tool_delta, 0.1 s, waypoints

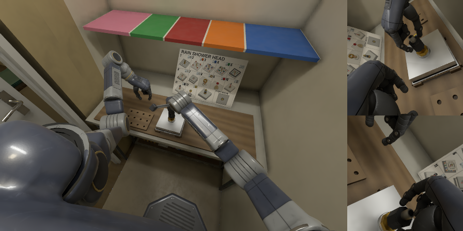R -14 565 450, 0 100 3, -21 -3 98, 21, tips 8 23 125, 22 73 126, 7 45 70, -10 41 62, -22 40 56. L -161 533 529, 0 100 0, -100 0 8, 20, tips 15 -22 124, 15 -72 125, 6 -43 74, -10 -40 66, -21 -39 60. Camera 689, 0 80 61, 100 0 0

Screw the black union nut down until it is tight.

R500500499500500500487t487510499i512491499m500500499r500500500l500500499 L500501500499499499499t500501500i500500500m500500500r500500501l500500500
